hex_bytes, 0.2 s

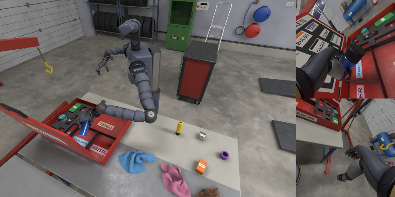R -473 799 1293, 0 100 0, -79 0 -61, 79, tips 15 -1 124, 21 94 126, 4 94 125, -13 95 122, -27 93 108. L -438 803 605, -25 96 -13, 97 25 -7, 40, tips 16 -18 124, 20 -73 125, 4 -75 125, -12 -71 121, -28 -72 109. Base. Camera 982, 1 67 74, 100 -1 0

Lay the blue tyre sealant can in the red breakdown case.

8008008008008008002BB8008008008008008008008008008008008008008008008816738A477378F926BBE800800800800800800800800800800800800800800800800800800
